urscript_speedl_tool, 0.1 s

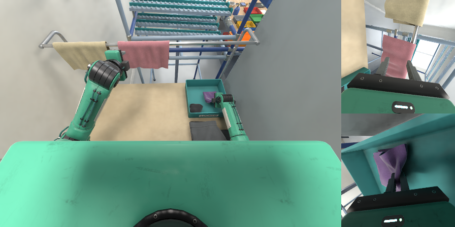R 356 788 536, -1 84 54, 1 54 -84, 12. L -218 357 474, -2 41 91, 0 -91 41, 50. Base. Head 0 62. Camera 831, 0 88 47, 100 0 0

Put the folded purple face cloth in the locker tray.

speedl(in_tool([-0.001, 0.036, -0.017, -0.28, 0.00, 0.00]), a=5) # right
rq_move(235) # right
speedl(in_tool([0.000, 0.000, 0.000, 0.00, 0.00, 0.00]), a=5) # left
rq_move(139) # left
set_base([0.000, 0.000, 0.00])
set_head([0.00, 0.00])
